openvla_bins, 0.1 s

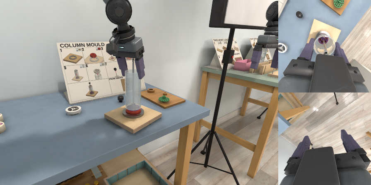R 535 -115 697, -1 94 35, 98 -6 18, 94. L -22 -69 579, 17 78 60, 85 19 -49, 59. Base. Camera 320, 1 -94 -35

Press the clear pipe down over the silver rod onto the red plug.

128 128 128 128 128 128 255 128 130 129 128 128 128 133 128 128 128
